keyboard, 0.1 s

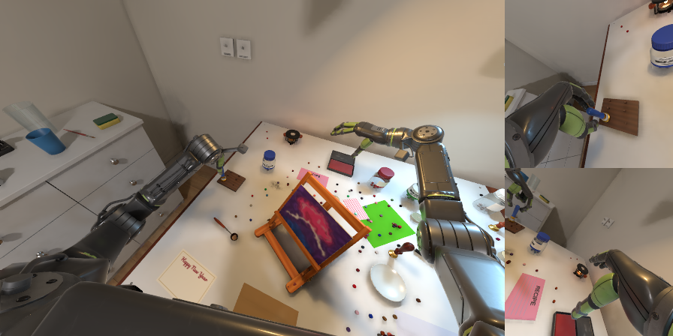R 355 424 505, -35 87 35, -63 -50 59, 96, tips 15 -12 123, 21 106 124, 4 106 125, -13 107 122, -28 104 102. L -128 500 450, -1 100 1, 13 1 -99, 27, tips 15 -26 124, 24 -67 125, 6 -68 125, -10 -40 66, -21 -39 59. Base. Head 10 48. Camera 592, 0 74 67, 100 0 0

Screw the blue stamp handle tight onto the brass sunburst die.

L> x5 thumb 0 -5 0 index 0 4 0 middle 0 5 0
